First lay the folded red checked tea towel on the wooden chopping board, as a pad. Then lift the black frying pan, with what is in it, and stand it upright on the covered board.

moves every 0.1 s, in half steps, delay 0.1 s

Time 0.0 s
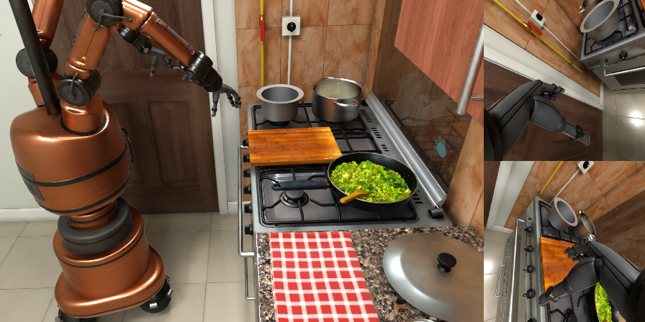C534 R480653558500600500570500571080t513490603i518589604m503590605r489590602e407557531 L411648643500600500430500429080t513510603i518411604m503411605r489410602e334551629

hold
R501500496500502500500
R510504479498510498500
R522512452492524500500
R535520418489540496500e510510488
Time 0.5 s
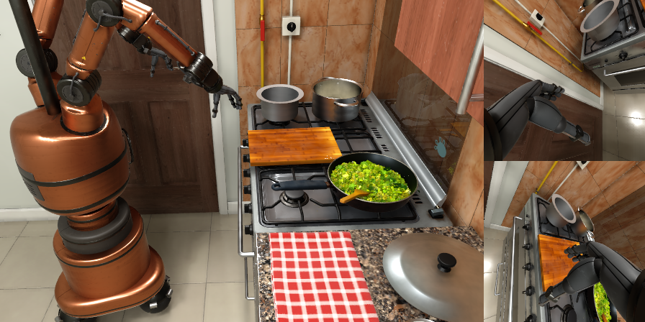C534 R481653555501600498574501567080t513490603i518589604m503590605r489590602e407557531 L411648643500600500430500429080t513510603i518411604m503411605r489410602e334551629

R547522387486554493500e511516477
R554520357485566487500e512518473
R555512334487574478500
R550500319487578468500e511522465
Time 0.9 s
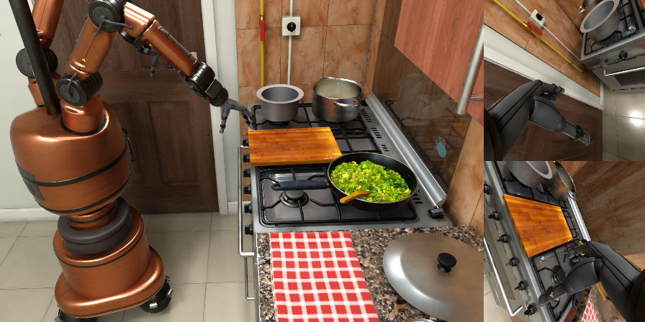C534 R492658529504599487595500531080t513490603i518589604m503590605r489590602e409560527 L411648643500600500430500429080t513510603i518411604m503411605r489410602e334551629

R542488310489578459500e506524464
R532472311491572451500e503526460
R519460318494564446500e501524457
R507452337496552444500e497522460
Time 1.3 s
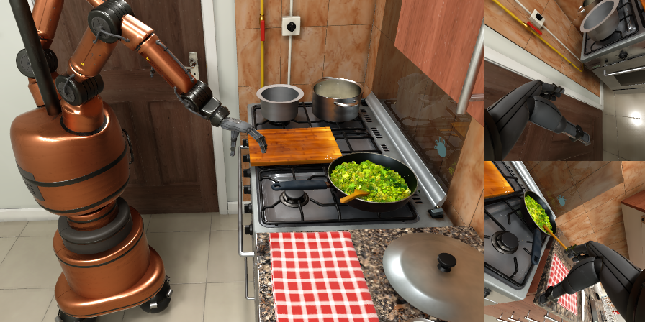C534 R500654488524593473593470478080t513490603i518589604m503590605r489590602e411566519 L411648643500600500430500429080t513510603i518411604m503411605r489410602e334551629

R498450361496540446500
R490452390497528451500
R488458419498520462500
R490470447498512474500
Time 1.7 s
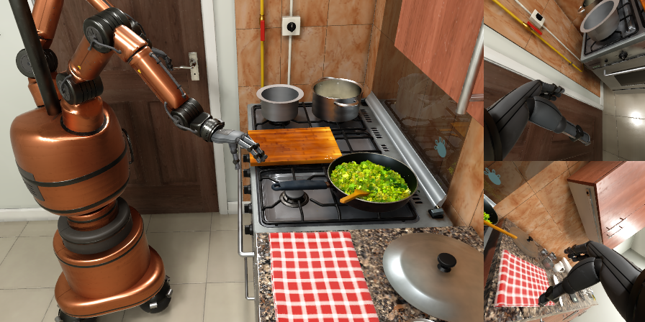C534 R500643460548579462567439457080t513490603i518589604m503590605r489590602e410570511 L411648643500600500430500429080t513510603i518411604m503411605r489410602e334551629

R496484474499506486500
R498494490499502494500
hold
hold
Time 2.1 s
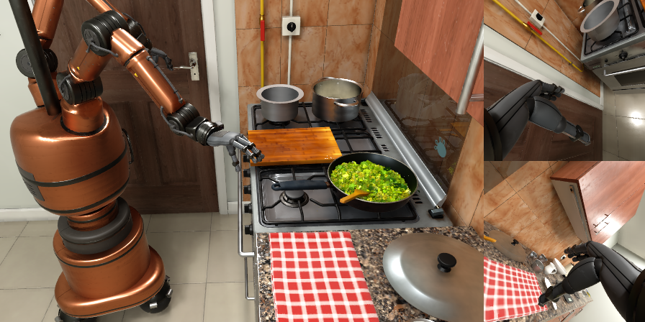C534 R499640455553574460559433455080t513490603i518589604m503590605r489590602e409571509 L411648643500600500430500429080t513510603i518411604m503411605r489410602e334551629

hold
R498506500 L500504500
R498518500e502516502 L500516500e500516500
R500532500e500532502 L498530500e498532500
R500544502e502544502 L498544500e500544500
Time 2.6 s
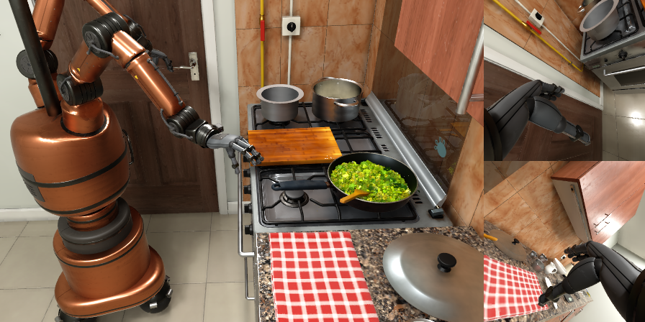C534 R499643455553574460559433455080t513490603i518589604m503590605r489590602e409572509 L411650643500600500430500429080t513510603i518411604m503411605r489410602e335552629

R500550500e503548497 L500552500e506546499
R500550500e503548497 L500552500e506546499
R500544498e500544500 L500544500e502544500
R500538500e498540500 L498538500e498540500
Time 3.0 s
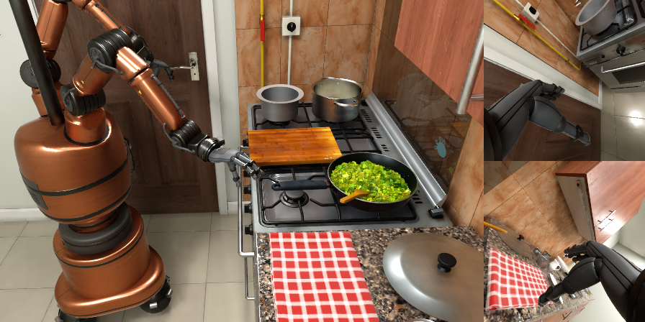C534 R499654455553574460559433455080t513490603i518589604m503590605r489590602e410583508 L411661643500600500430500429080t513510603i518411604m503411605r489410602e335562628

R498538500e500540500 L498538500e500540500
R498538500e500540500 L500540500e500540500
R500540500e500542500 L500542500e502542500
R500542500e500542500 L500542500e500542500
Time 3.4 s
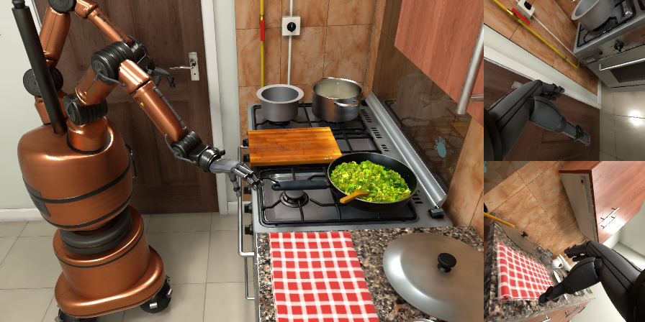C534 R499662455553574460559433455080t513490603i518589604m503590605r489590602e410591508 L411670643500600500430500429080t513510603i518411604m503411605r489410602e335570628

R500540500e500542500 L500540500e500542500
R500540500e500542500 L500540500e500542500
R500534500e498538502 L498534500e496540501
R498522500e495528505 L498522500e490532502
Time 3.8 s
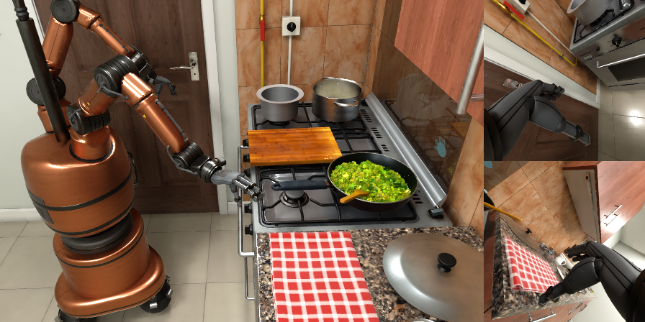C534 R499671455553574460559433455080t513490603i518589604m503590605r489590602e410600508 L411679643500600500430500429080t513510603i518411604m503411605r489410602e335580628

R498508500e497514503
L500500500
hold
hold
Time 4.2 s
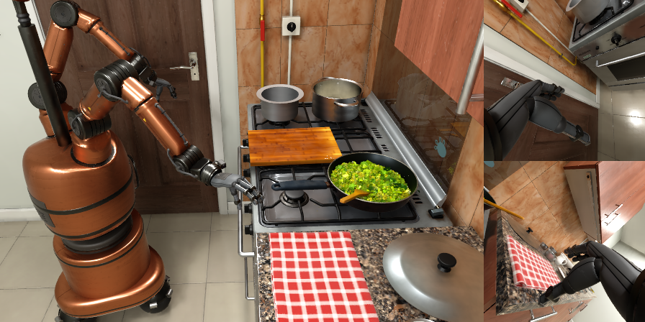C534 R499673455553574460559433455080t513490603i518589604m503590605r489590602e409604509 L411680643500600500430500429080t513510603i518411604m503411605r489410602e334584629

hold
R519510492498500498500t500501500i500499500r500498500
R541520481497500495500t500509502i500495501m500497500r500494500
R559530470494500493500t500504501i500496501m500495500r500496500
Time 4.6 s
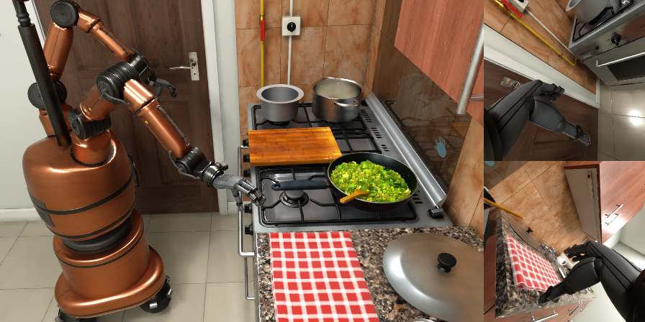C534 R502675454554573459559432456080t513490603i518588605m503590605r490589602e410605508 L410681643500600500430500429080t513510603i518411604m503411605r489410602e334584629

R570534464494500491500t500508501i500493501m500489500r500495500
R574538463493500489500i500494500m500495500r500495500
R574540463493500489500m500495500
R563540470494500491500t500503500i500496500m500495500r500495500
